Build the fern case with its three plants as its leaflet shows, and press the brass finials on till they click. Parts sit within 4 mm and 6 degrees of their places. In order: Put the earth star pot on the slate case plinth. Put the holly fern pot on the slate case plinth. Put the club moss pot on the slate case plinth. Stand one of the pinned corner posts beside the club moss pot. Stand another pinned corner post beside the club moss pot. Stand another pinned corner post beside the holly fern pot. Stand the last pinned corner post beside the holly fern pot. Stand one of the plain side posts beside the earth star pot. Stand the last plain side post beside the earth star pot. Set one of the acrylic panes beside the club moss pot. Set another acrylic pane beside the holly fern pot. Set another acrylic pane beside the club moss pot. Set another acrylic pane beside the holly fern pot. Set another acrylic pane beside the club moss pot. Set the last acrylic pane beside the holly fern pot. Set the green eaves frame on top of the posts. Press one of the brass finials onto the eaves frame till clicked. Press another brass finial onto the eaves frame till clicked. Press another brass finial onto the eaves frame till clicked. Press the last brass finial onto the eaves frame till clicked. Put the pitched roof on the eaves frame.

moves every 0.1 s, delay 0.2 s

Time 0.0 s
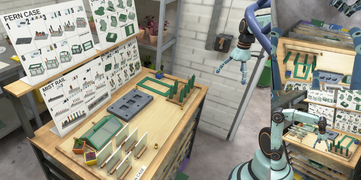C535 R631630476500600500422500438142t500418647i571541647m429541647e626549391

hold
R500496500
R499488501e501489500
R499481501501500501500e501478500
R499479503e502472501
R499487502e502479502
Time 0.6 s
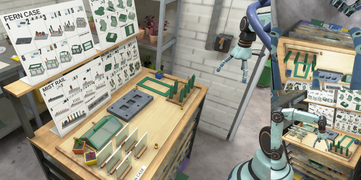C535 R631626475499600500422500438142t500418647i571541647m429541647e626548390

R501494499499500499500e501489502
R502500496499500499500
hold
hold
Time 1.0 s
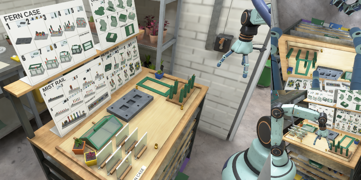C535 R630621476500600500422500438142t500418647i571541647m429541647e627539391

hold
hold
B504499503
B514496512
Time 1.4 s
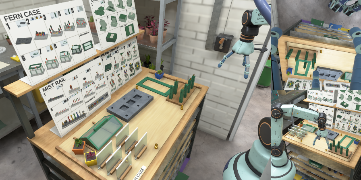C535 R631621476500600500422500438142t500418647i571541647m429541647e627539391

B527492524
B539489534
B549487542
B556485549
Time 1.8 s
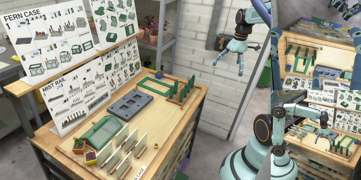C535 R623621482500600500425500434142t500418647i571541647m429541647e624539396

B559484552
B559485551
B556486549
B549487543
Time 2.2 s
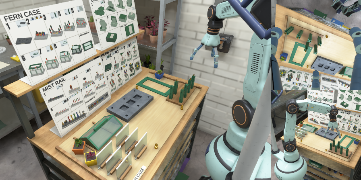C535 R592621506500600500437500423142t500418647i571541647m429541647e607539422

B539489535
B528492525
B515496514
hold
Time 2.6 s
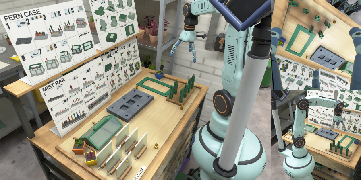C535 R569622519500600500446500416142t500418647i571541647m429541647e594539437

hold
hold
hold
hold
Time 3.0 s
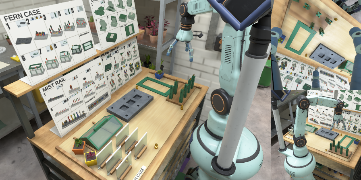C535 R568621518500600500446500416142t500418647i571541647m429541647e593539437

hold
hold
hold
R495497495
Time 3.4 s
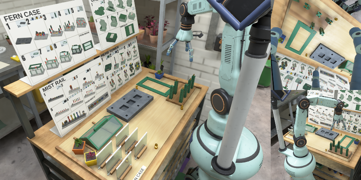C535 R568621518500600500446500416142t500418647i571541647m429541647e593539437

R488495488t500505500i495497500m505497500
R480501478500501500500t500512500i490494500m510494500
R473509471t500511500i490495500m510494500
R469513467500502500500t500509499i491495499m509495499
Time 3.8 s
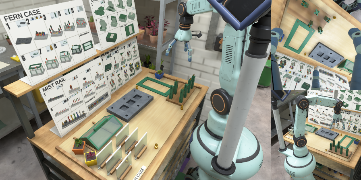C535 R565620515500600500446500416140t500422647i567539647m433539647e593539435

R466514464t500506500i491495500m509495500
R465515463499502501500t500505500i491494500m510495500
R465515463t500506500i490494500m510494500
R465516463499501501500t500507500i490494500m510494500
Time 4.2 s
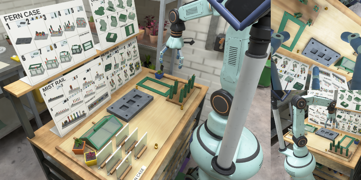C535 R551626500501600501444501417112t500434647i555532647m445531647e594538429

R464518462500502501500t500508500i490494500m510494500
R464517462t500508500i491495500m509495500
R464515463499501501500t500508500i496498500m504498500
R465514463499502500500t500509500i497498500m503498500
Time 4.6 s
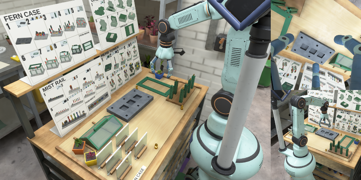C535 R536633483500600501442501419087t500443647i543524647m458524647e594538427

R465513463t500509500i498499500
R466514463499501501500t500501500i494497499m506497499
R467515463499502501500t500509498i484491496m515491496
R467516464499502501500t500502500i501500500m499500500
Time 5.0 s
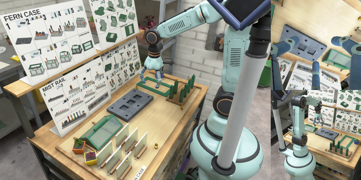C535 R519640465501600501440501420072t500454647i537522647m463521647e587539428

R465516464
R464517464499501501500
R463518463499502501500
R464517465499502501500i501501500m499501500
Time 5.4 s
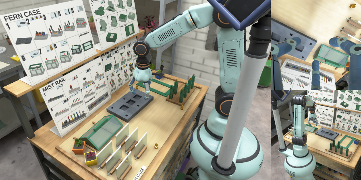C535 R506646451501600501439501421069t500456647i536520646m464520646e580540429

R464515465499502501500
R463514465
R462515464499501501500
R461516464499502501500
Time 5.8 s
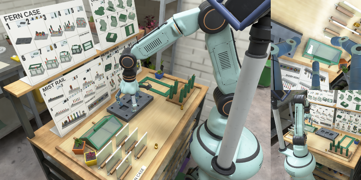C535 R491653435500600500436501423072t500456647i538522647m462522647e566545428

R461516464
R461516463500502501500
R462515462
R464515463499501500500
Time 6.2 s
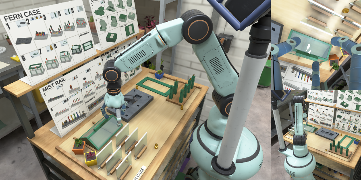C535 R472661417500600500434501425072t500456647i538522647m462522647e547555421

R465516464499501500500
R465517464499502501500
R466518464t500498500i502501500m498501500
R470521468500501501500
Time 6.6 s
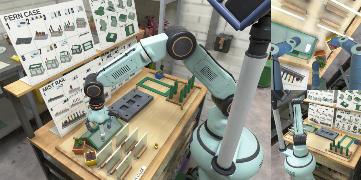C535 R459666403501600500433501426072t500456647i538522647m462522647e537564415

R477523475500501501500
R487523486
R497519497
R501511501
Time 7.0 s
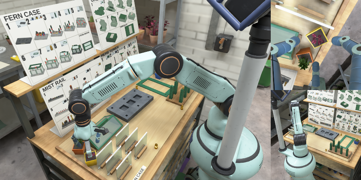C535 R447677390501600500432501427075t500454647i540523647m461523647e525579407

hold
hold
hold
R502506500
R504513500500501500500
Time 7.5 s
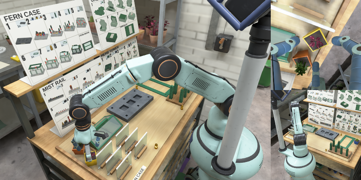C535 R448680390500600500432500427075t500454647i540523647m460523647e524580407

R504518500
R503520501t500505500i496498500m504498500
R501517500
R500512500t500505500i496498500m504498500
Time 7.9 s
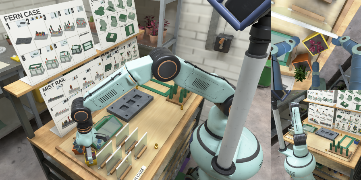C535 R449685390500600500431500428075t500454647i539523647m461523647e523582407

R500506499t500505500i496498500m504498500
Rt500505500i496498500m504498500
Rt500505500i496497500m504497500
Rt500505500i496497500m504497500
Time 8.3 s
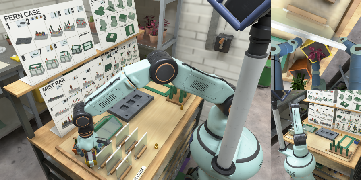C535 R449690390500600500431500428063t500461647i535520647m465520647e522584406

Rt500500499i496497500m499500500
Ri495498500m499500500
Ri495498500
Ri495498500
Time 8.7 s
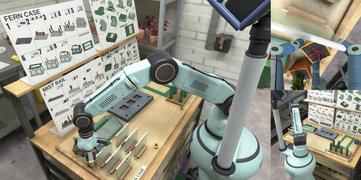C535 R449690390500600500431500428058t500463647i530517647m466520647e522584406

Rt500502500i497499499m504498499
Rt500506499i494496497m509495498
Rt500509498i490494495m513492496
Rt500509498i489494496m513492497
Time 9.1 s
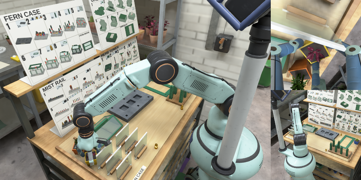C535 R449690390500600500431500428055t500463646i526515646m466519647e522584406

Rt500509498
hold
R500498500
R500490501
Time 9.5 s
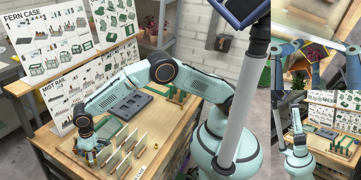C535 R449690390500600500431500428052t500464646i525514645m468519646e522584406

R501480502
R504469508
R507463515
R511467525500502500500
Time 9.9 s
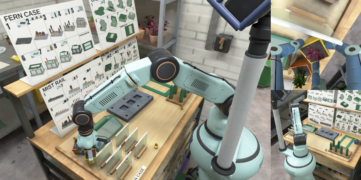C535 R449686390500600500431500428052t500464646i525514645m468519647e524581407

R514477532500504500500
R514487532500509499500
R512493529500513499500
R513496534500514500500
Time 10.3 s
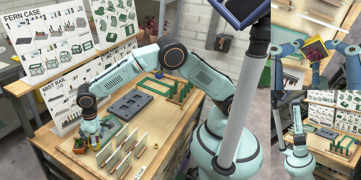C535 R454672400499600500429499430052t500464646i525514645m468519647e531571413

R516495542500513500500
R519495547500512499500i491496497m511492496
R520495549501512499500
R521496549501512500500
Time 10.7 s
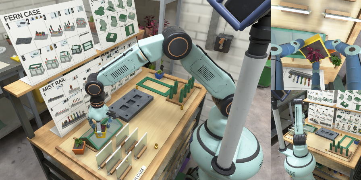C535 R461669418499600499415499447052t500464646i525514645m468519647e537563423

R522497548500512500500
R521496549500512500500
R519495548501512499500
R518495547501512499500
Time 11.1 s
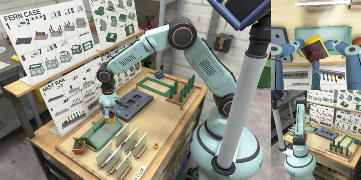C535 R469668437499600499408499461052t500464646i525514645m468519646e542559430

R519497545500512499500
R520497545500512500500
R520497546501512500500
R520497547501512500500
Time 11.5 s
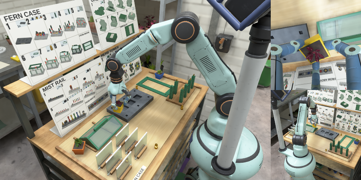C535 R477666457500600499402500479052t500464646i525514645m468519646e547557438

R519496546501512499500
R515497538500514499500
R511500529500515500500
R511509530501510500500
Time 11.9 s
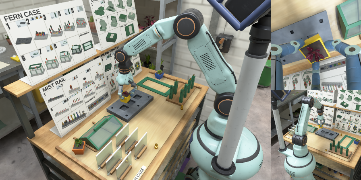C535 R486665480500600499400500500052t500464646i525514645m468519646e552556447

R513520533501504500500
R510530525t500510497i492496498m511491496
R505534513
R502529505
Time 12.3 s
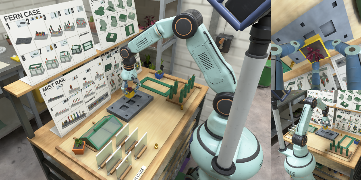C535 R491671493500600499401500512052t500464646i525514645m468519646e551560454

R501519502
R501509500
R501503500
hold
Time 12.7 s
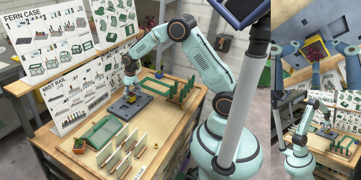C535 R492682496500600500401500512051t500465646i525514646m468519646e548564457

hold
R498502498500499499500
R497505497501497499500
R498508497
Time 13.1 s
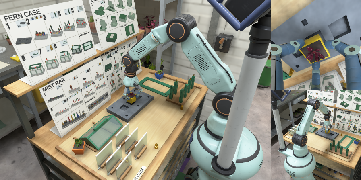C535 R493682496500600500401500512051t500465646i525514646m468519646e548564457

R500509498500499499500
R501509500
R501508501
R501505500
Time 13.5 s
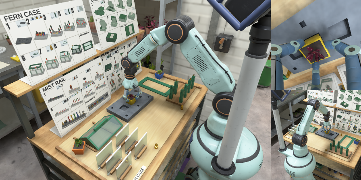C535 R492685495501600500400501509051t500465646i525514646m468519646e546566458

hold
hold
hold
Rt500505499i496498499m505495499
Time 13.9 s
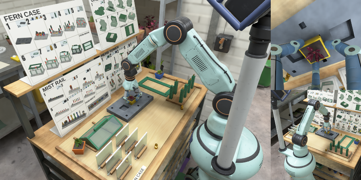C535 R492687495501600500400501509051t500465646i525514646m468519646e545567458

Rt500501500i499500500m501500500
Rt500498500i502501500m498501500
Rt500496500i504502500m497502500
Rt500492500i512507500m493503500
Rt500493500m494503500
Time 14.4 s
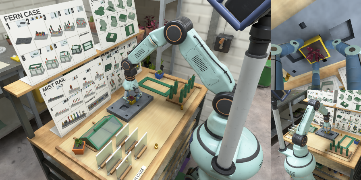C535 R492687495501600500400501509055t500463646i526515646m466520647e545567458

Rt500497500m498501500
hold
hold
hold
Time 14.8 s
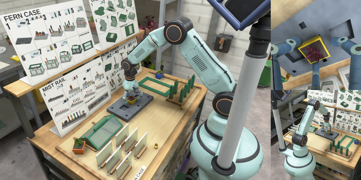C535 R492687495501600500400501509072t500456646i537522646m461522647e545567458

R500491500i501500500
R499480498
R496472493
R491471486t500498500i502501500m499501500
R482479473500499500500
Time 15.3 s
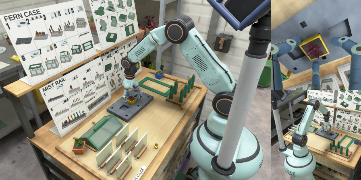C535 R492683494501600500400501509072t500456646i538522646m461522647e547565457

R473490462
R470496456499498500500
R469497454
R468497454500499501500
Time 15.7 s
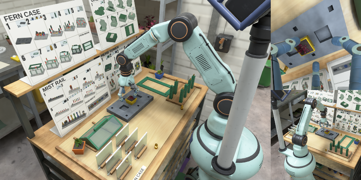C535 R485674483501600501400501508075t500455646i539522646m461523647e547561450

R468496455500499501500
R468495456499498500500
R468495456499498500500
R468496456
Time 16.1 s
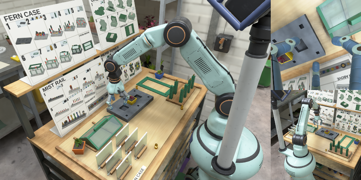C535 R471673463501600501400501506075t500455646i539523646m461523647e541563441

R468496455500499501500
R470497453500498501500
R471498452
R471498455499499501500
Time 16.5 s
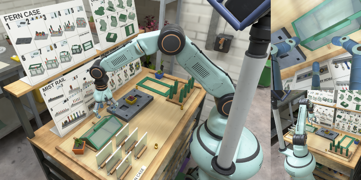C535 R456670441501600501400501503075t500455646i539523646m461523647e531570430

R471498457499498501500
R470498458
R470499459
R473501462500499501500
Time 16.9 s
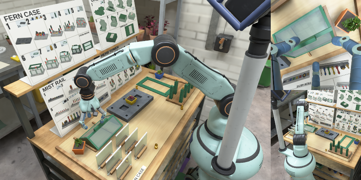C535 R445669424500600500400500501075t500455646i539523646m461523647e526577423

R477505467500498501500
R486511480
R494516493
R499511500
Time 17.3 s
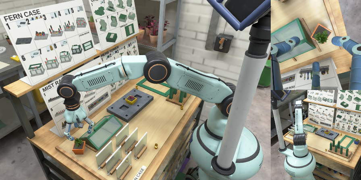C535 R433670407500600501400500499075t500455646i539523646m461523647e518590415

hold
hold
hold
R500509500
